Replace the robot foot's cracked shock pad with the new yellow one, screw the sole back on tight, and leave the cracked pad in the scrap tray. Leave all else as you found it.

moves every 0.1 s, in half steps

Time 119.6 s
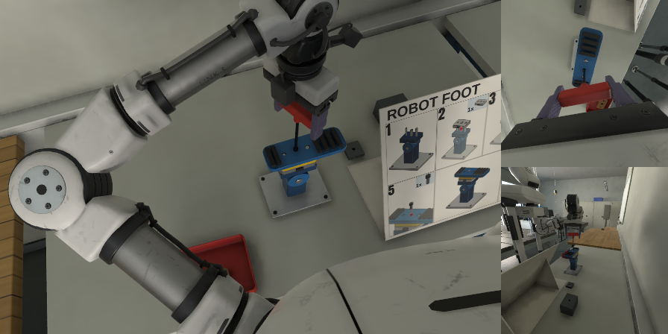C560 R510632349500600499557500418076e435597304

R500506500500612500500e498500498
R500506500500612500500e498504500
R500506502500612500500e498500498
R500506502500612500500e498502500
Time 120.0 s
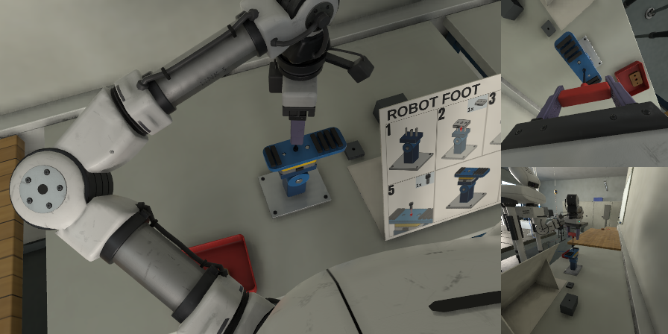C560 R510632349499600499479499402076e435597304

R500506502502612500500e498500498
R500506502502614498500e498500496
R500506502500614498500e498506500
R500506502500612500500e498508502
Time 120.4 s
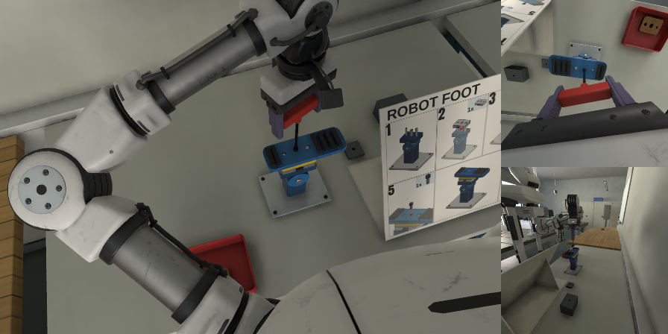C560 R509632350500600500420500440076e435597304

R500506502502612500500e498510504
R500506502502612498500e498502498
R500506502500612498500e498510502
R502506502500612498500e498506500
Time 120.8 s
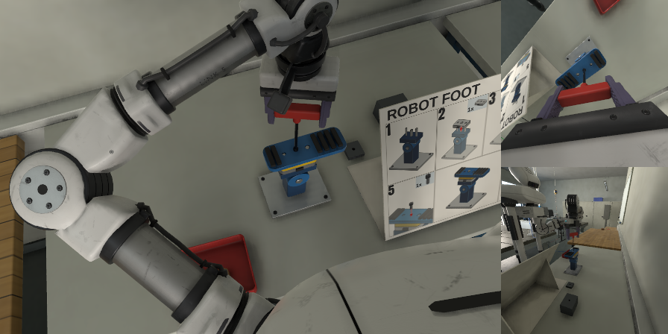C560 R510632350500600500404500527076e435598305

R502504502500606500500e499510506
R502494500502568500500
R502484500502518498500
R500482500500458498500e501472486
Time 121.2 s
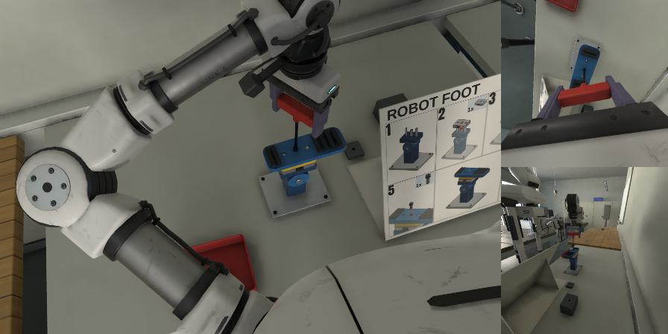C560 R510631350500600501427500569076e436599306

R500490500500414500500e500454474
R500496500500394500500e502460478
R500496500500390500500
R500496500500390500500e504470482
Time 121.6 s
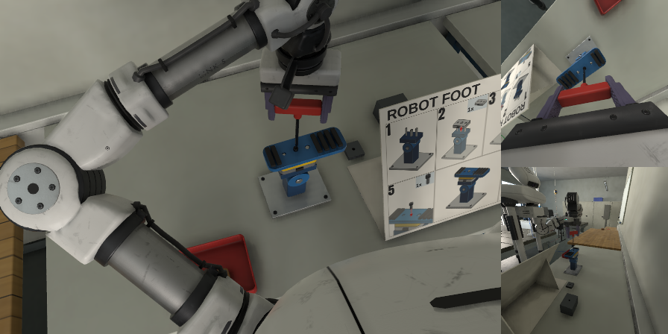C560 R510630350500600500400500505076e436591301

R500496500500388500500e503478486
R500498500500388500500e500496496
R498498500500388500500e500494496
R500498500500390500500e500496498
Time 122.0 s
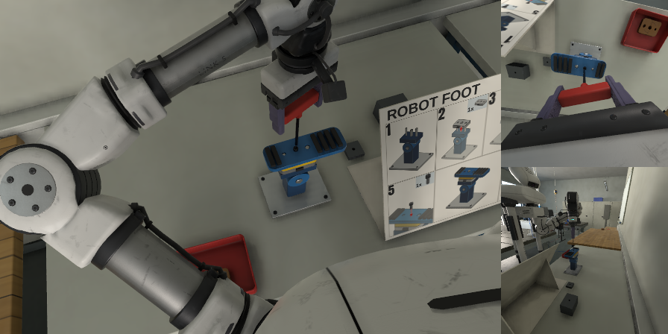C560 R509629350500600500428500431076e437588299

R500496498500390500500e500504502
R502496498500390500500e502498500
R500496500500388500500e502494498
R500496500500388500500e500504504
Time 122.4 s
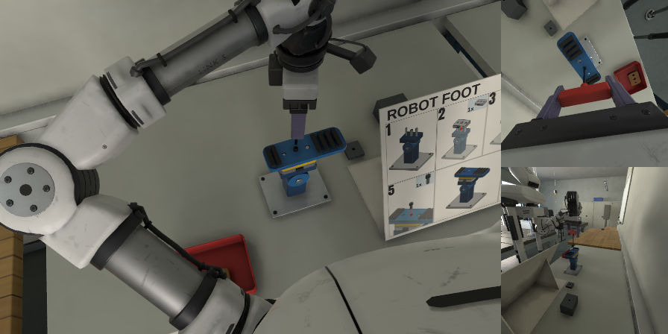C560 R510628350499600500501500400076e437587299

R500498500500388500500e500500500
R500498500498388500500e502496498
R500496500500388500500e500504504
R500496500500390500500e500498500
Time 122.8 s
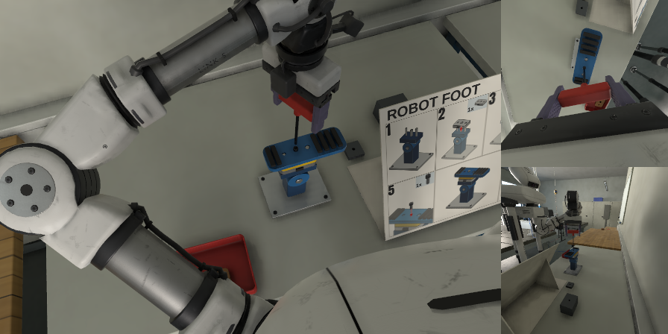C560 R510628349500600500574500433076e437587300

R500498500500390500500e502494498
R500496500500388500500e500504502
R502496500500388500500e502500502
R500496502500388498500e502496498
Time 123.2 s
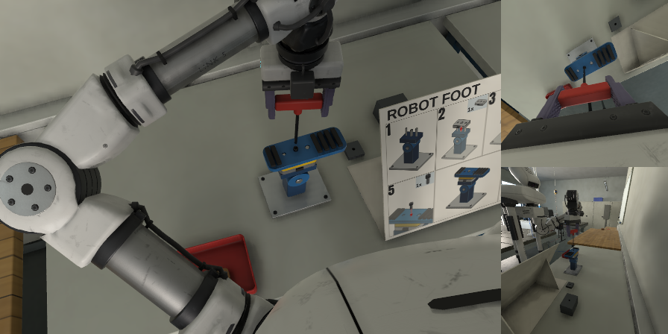C560 R510627349500600500600500498076e437587300

R500496500500388500500e500502502
R500496500500390500500e500496498
R500498500500390500500e500498500
R500498500500388500500e498502500
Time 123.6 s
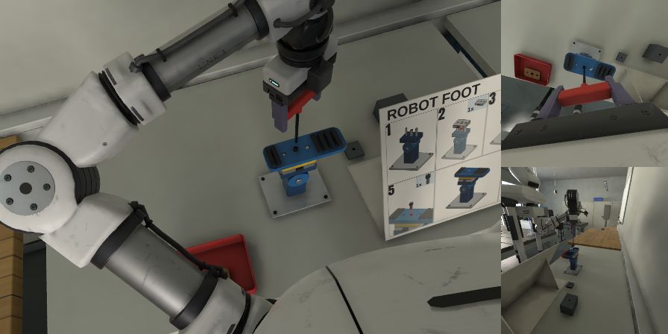C560 R510626350500600500562500578076e437586299

R500498500500396500500e500506504
R500498502500434500500
hold
R500498500500496500500
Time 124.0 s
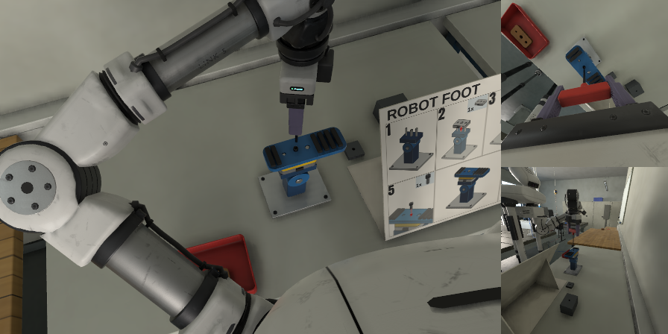C560 R510626350500600500518500598076e438586300

hold
hold
R500514500
R500526498500502500500
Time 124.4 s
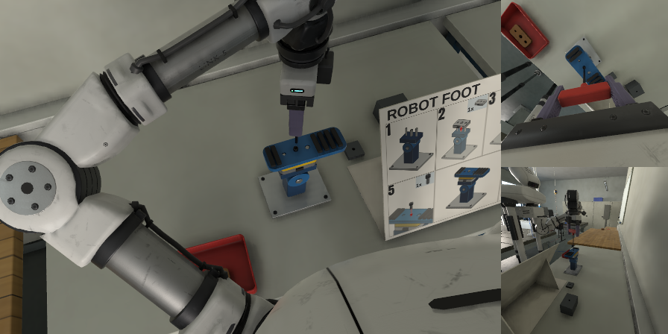C560 R511628350500600500517500598076e437587300

R498526498
R498518500
R500514500
R502512500500508500500
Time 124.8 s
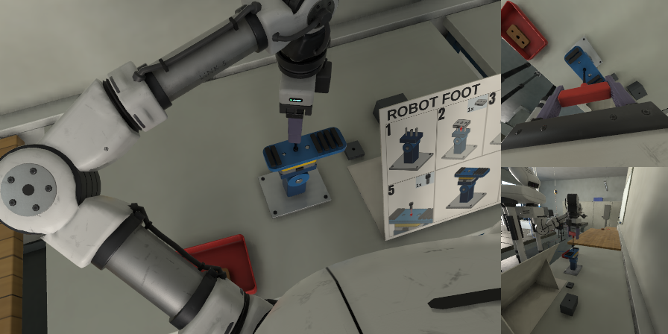C560 R510632350500600500518500598076e436589300

R502510500500546500500
R500506500500586500500
R500504500500606498500e494548524
R500504500498612498500e497526512
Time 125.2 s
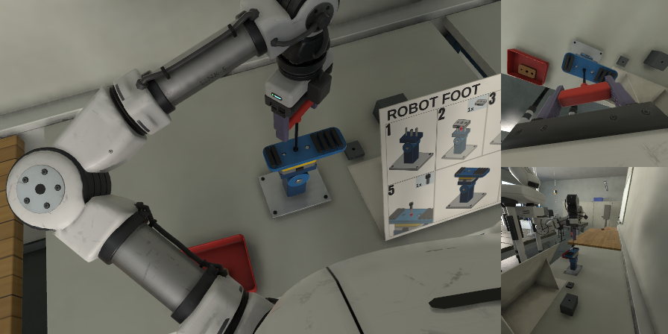C560 R510632350501600500572500570076e435596304

R500504500500612500500e499516508
R500504498500612500500e500506502
R500506500500612500500e500498498
R500506500500612500500e500504502
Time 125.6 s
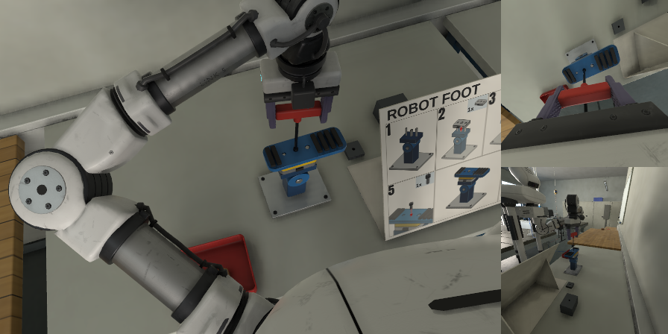C560 R510633349500600500600500495076e435597304

R500506500500612500500e498500498
R500506500500612500500e500502500
R500506500500612500500e500500498
R500506500500612500500e500498498
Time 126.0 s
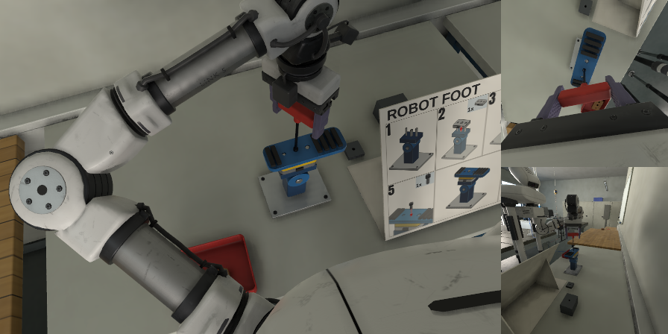C560 R510633349500600500565500424076e435598304

R498506500500612500500e498504500
R498506500500612500500e498500498
R500506500500612500500e500502500
R500506500500612500500e500500500
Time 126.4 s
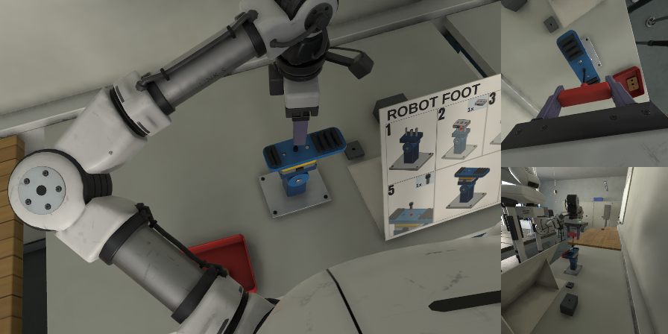C560 R509633349500600500489500401076e435597304

R500506502500614500500e498498498
R500506502500612500500e498504500
R500506502500612500500e498508502
R500506502500612500500e498512504
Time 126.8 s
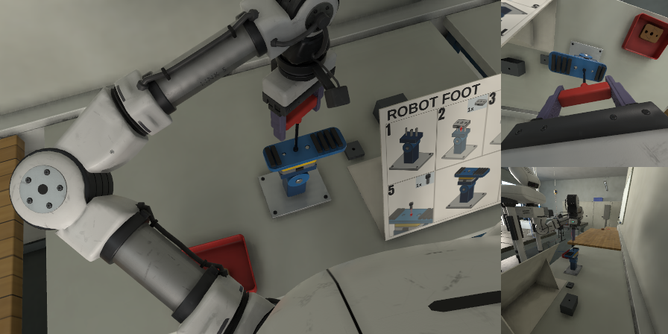C560 R509633350499600500420499440076e435598305

R500506502500612498500e498500498
R500506502502612498500e498502498
R500506502502612498500e498502498
R500506502500612500500e500510504
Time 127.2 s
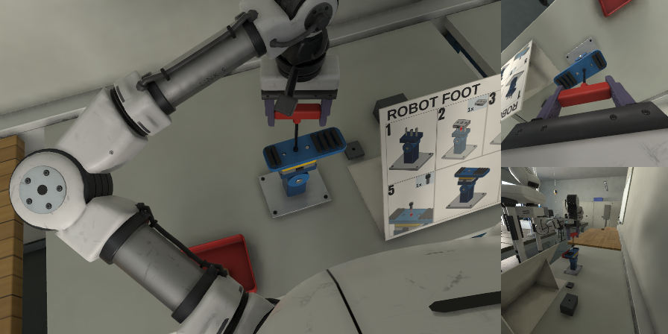C560 R510633350500600500402500518076e435598304

R500506502500612500500e500506502
R500504500500606500500e499516508
R500494500500568498500
R500484500500518498500
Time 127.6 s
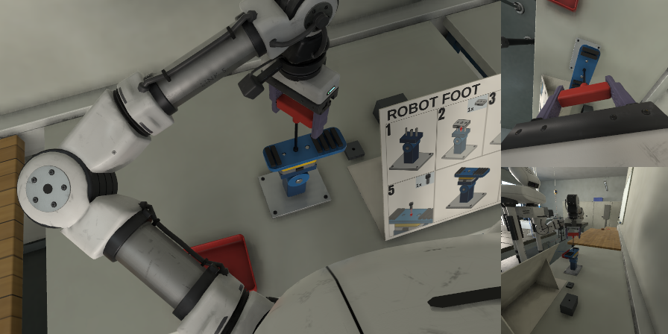C560 R510632350500600500428500569076e435600306

R500482500500458500500e503470488
R500490500500414500500e502450474
R500496500500394500500e502458476
R500496500500390500500
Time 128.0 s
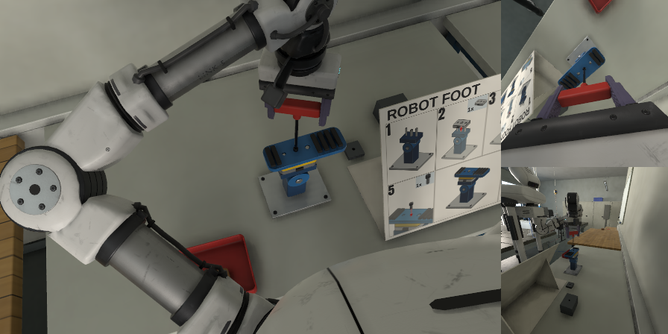C560 R510630350500600500401500516076e436593302

R500496500500388500500
R500496500500388500500e503476486
R500496500500390500500e500492496
R500498500500390500500e500500500
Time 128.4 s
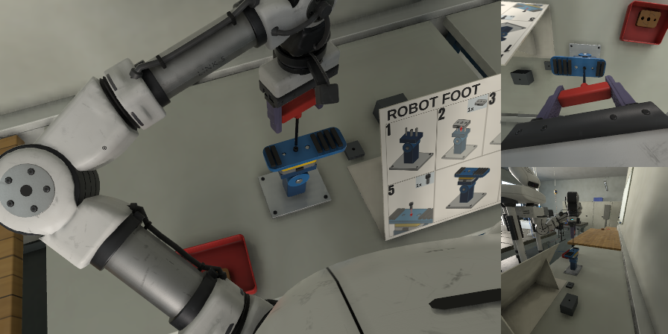C560 R509629350500600500421500439076e436588299

R500498500500388500500e500500500
R502496498500388500500e502500502
R502496498500388500500e502500502
R500498500500390500500e502500502
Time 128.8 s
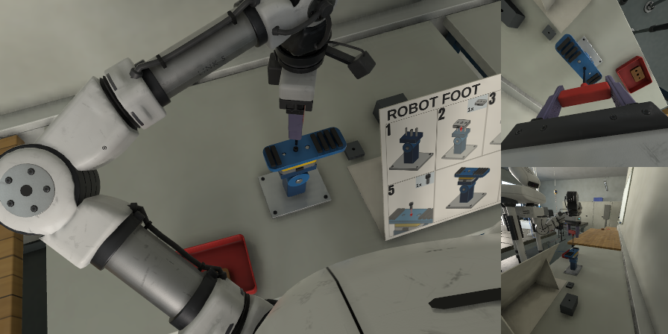C560 R510629349500600500491500400076e437588300

R500496500500390500500e500500500
R500496500498388500500e502490496
R500496500498388500500e502494498
R500496500500388500500e500504502
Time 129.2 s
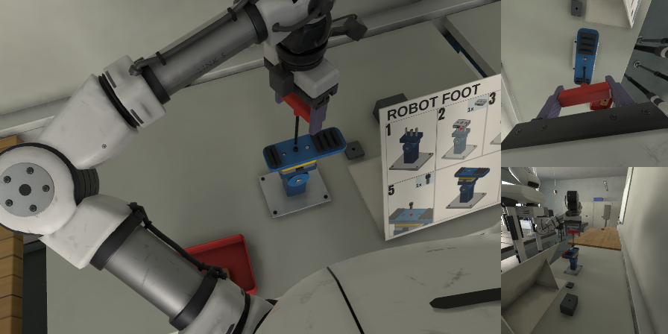C560 R510628349500600499559500419076e437587299

R500498500500390500500e500506504
R500498500500390500500e500502502
R500496500500388500500e502498502
R502496500500388500500e502498500
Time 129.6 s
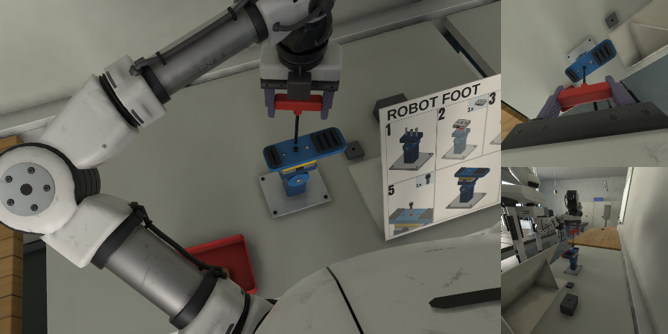C560 R510627349500600500600500497076e437587300

R500496500500388500500e502498500
R500498500500388500500e500500500
R500496502500388498500e500498498
R500496502500390498500e502492496
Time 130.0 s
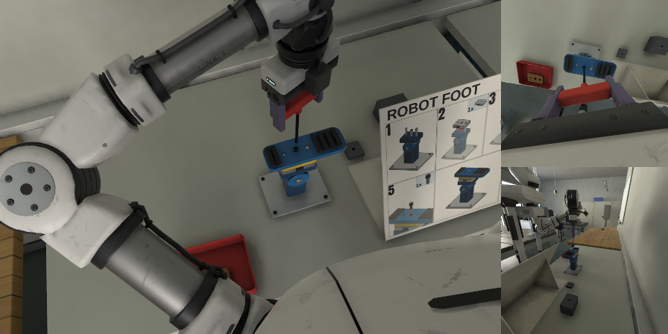C560 R510627350500600500577500564076e437587299

R500496500500390500500e502494498
R500498500500396500500e499508506
R500498500500434500500e497514508
R500498500500474500500
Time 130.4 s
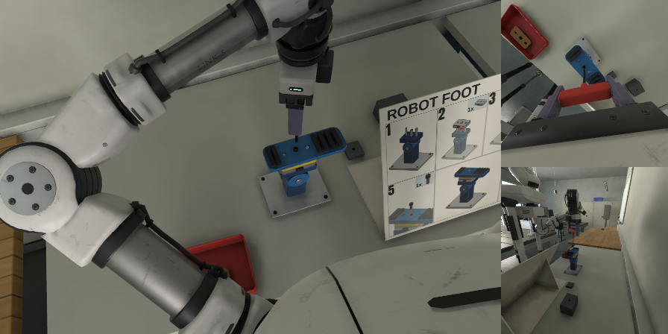C560 R510626350501600500518500598076e437587300

R500500500
hold
R500502500
R500514500500496500500
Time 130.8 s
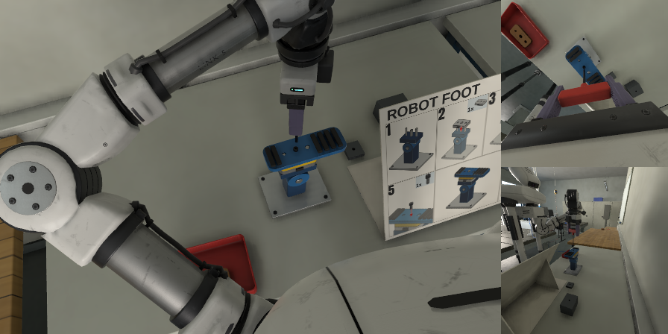C560 R511627350500600500517500599076e437587300

R498524500500492500500
R498524500
R500518500
R500514500
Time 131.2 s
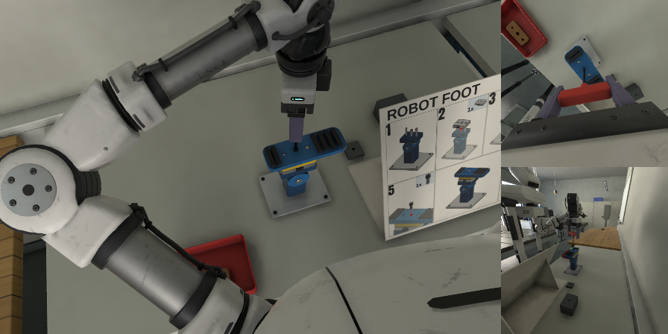C560 R510631350500600500514500599076e436589300

R500514500500508500500
R500510498500546500500
R500506500500586500500
R500504500500608500500e496546524
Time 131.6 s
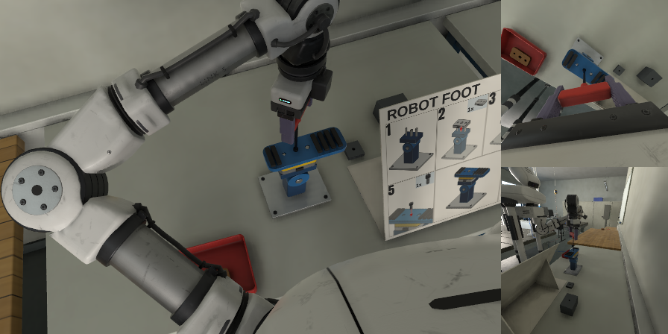C560 R510633350500600500553500585076e435595303

R500504500498612500500e499522512
R500504500500614500500e500502500
R500504500500614500500e500504502
R500504500500614500500e500504502
